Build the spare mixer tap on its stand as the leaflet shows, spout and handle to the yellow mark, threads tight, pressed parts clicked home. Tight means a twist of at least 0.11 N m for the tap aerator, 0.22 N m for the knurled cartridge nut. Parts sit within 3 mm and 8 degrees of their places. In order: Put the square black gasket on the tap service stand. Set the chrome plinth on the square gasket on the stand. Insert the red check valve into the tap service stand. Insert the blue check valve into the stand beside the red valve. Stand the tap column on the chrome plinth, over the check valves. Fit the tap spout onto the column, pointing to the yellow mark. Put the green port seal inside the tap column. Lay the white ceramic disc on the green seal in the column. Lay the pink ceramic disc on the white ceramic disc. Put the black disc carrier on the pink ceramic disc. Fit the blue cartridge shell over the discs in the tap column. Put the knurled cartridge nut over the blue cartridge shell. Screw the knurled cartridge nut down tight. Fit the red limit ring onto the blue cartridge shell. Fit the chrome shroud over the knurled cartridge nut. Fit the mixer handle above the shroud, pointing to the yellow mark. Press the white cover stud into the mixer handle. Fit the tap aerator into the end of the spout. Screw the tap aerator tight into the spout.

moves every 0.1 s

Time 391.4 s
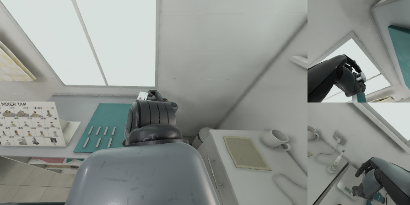C546 R628594203500600499600500499015t517525623i525568625m506544575r487540566e564566123 L483628391400499499501519402013t517474623i525432624m506457573r487459566e479617298 E585546

L500499507500465500500t501486497m500500497r500500497
L499498507500465499500m500500497r500500497e562489542
L498499507500467499500m500500497e560482540
L499499505500472499500m500500497r500500497e547476539
L500499503500483499500m500500497r500500497e526482526
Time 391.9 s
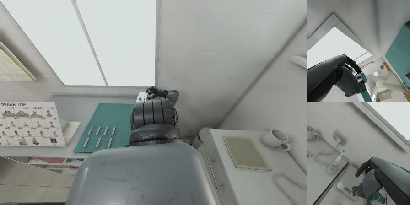C546 R628594203500600499600500499015t517525623i525568625m506544575r487540566e563566123 L483628391419499442557519420013t517475624i525433624m506457567r487459561e508611320 E585546

hold
Lm500499498r500499497
hold
Lt501488497i500508498
Lt501489498i500506499m500499499r500499499
Lt501488497i500508498
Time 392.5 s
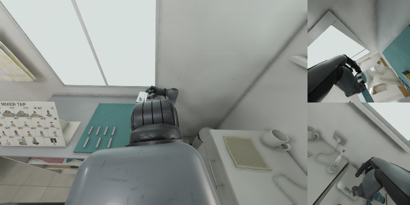C546 R628594203500600499600500499015t517525623i525568625m506544575r487540566e563566123 L483628392421499438561519423014t517475624i525433625m506456564r487458557e510609322 E585546

Lt500493499i499505499
L500500501500501500500t500499500i500501500m500501501r500501500
Lt500501500i500499500
L501499500500501500500t500501500i500498500
L501500499500506500500t500502500i500498500
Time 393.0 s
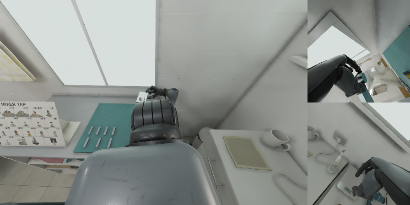C546 R628594203500600499600500499015t517525623i525568625m506544575r487540566e563566123 L483628392420500440559519422016t518477624i525432625m506456565r487459557e510609322 E585546

L502500498500517500500t500502500i500497500
L502500495499527500500t500504500i501496500
L501499493499532500500t500503499
L501499493500534501500i500499500
L500500493501535501500i500501500
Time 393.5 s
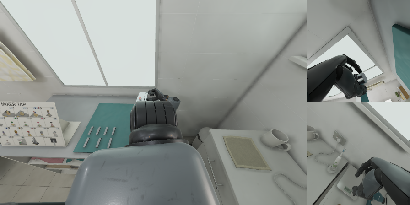C546 R628594203499600499600501499015t517525623i525568625m506544575r487540566e563566124 L483628391401499489510519402022t518481623i526428625m506456565r487459557e494620300 E585546

L499500493500534500500e441497458
L499500494500531500500e433486474
L499501495500524500500t500499501e442482489
Le469488497
L499500500500503501500
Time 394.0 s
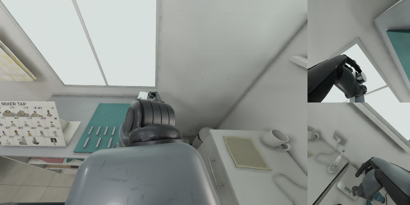C546 R628594203500600499600500499015t517525623i525568625m506544575r487540566e564566124 L484628390405500530471519406021t518480624i526429625m506456565r487459557e467615287 E585546

hold
hold
Lt500501500r500500501
Lt499496499i500501500m500500510r500501510
Lt499493499i500504500
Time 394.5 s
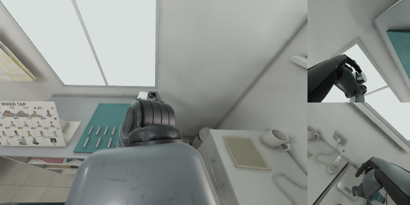C546 R628594203500600499600500499015t517525623i525568625m506544575r487540566e564566123 L483628390405499530470518406019t518479624i526429625m506457569r487460562e466614287 E585546

L500500501500499500500e498498506
Li500501500m500499503e496497509
L500499501500499500500t499496500i500498500e496497508
Lt500494499i500506499r500500499e497497507
L500499500500497500500t501487497i499514497m500500497r500500497e499498508
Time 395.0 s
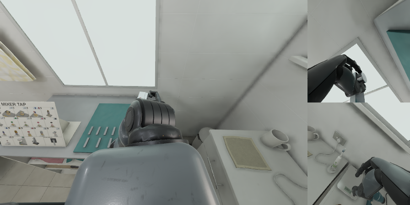C546 R628594203500600499600500499015t517525623i525568625m506544575r487540566e564566123 L483628391404499528472519406014t518475624i525432625m506456575r487460566e464613290 E585546

L500500502500488500500t501481494i498520494
L501500505500478500500m500500497r500500497
L501499506500471500500t501481495i499519494m500500497r500500497
L500499507500466500500m500500497r500500497
L499499507500464500500m500500497r500500497e562499539
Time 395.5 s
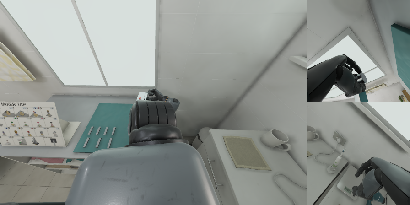C546 R628594203500600499600500499015t517525623i525568625m506544575r487540566e563566123 L483628391402499480519520404013t517475624i525434624m506456569r487460561e483617303 E585546

L498498507500464499500m500500497r500500497e565492538
L498499505500468499500e559484538
L498499504500472500500t502479494i499516495m500500497r500499497e546477538
L499499502499483500500e526482526
L500499500499494499500m500500497
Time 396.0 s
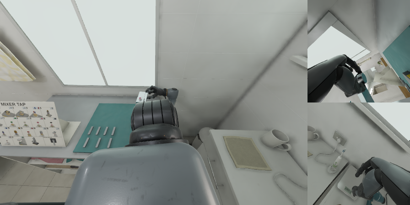C547 R628594203500600499600500499015t517525623i525568625m506544575r487540566e563566123 L483628392422499438561519423013t517475624i525434625m506456566r487459557e510609322 E585546

Lm500499498r500499499
hold
hold
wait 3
L501499499
hold
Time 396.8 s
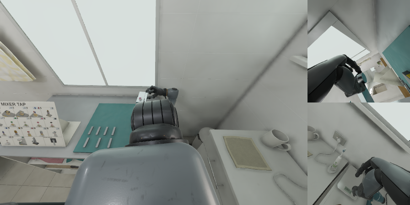C546 R628594203500600499600500499015t517525623i525568625m506544575r487540566e564566123 L483628392421499438561519423013t517474624i525434625m506455564r487458557e510609322 E585546

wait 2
Lt501483495i499515495r500499500
Lt500493498i499506498
Lt500501500i500499500r500501500
Lt500501500i500499500r500501500
Lt500502500i500499500
Lt499502500i500498500
Lt499505500i500496500m500500501
Lt499507500i501493500m500501505r500501505
